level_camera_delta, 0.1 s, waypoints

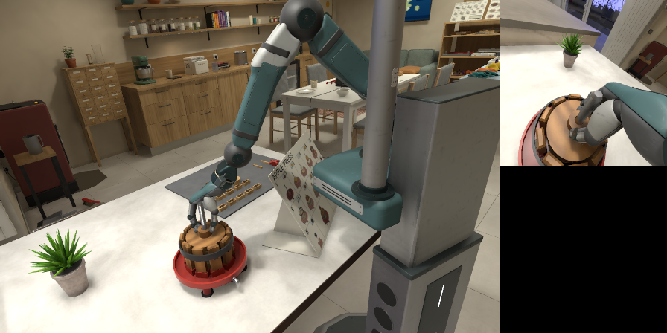R -178 501 697, -4 94 -34, -92 10 39, 31, tips 15 22 124, 23 68 125, 6 68 125. Base. Camera 656, -4 42 91, 100 9 0

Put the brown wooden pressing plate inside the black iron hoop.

R500499500500500500487t500499500i500501500m500501500 B500500501
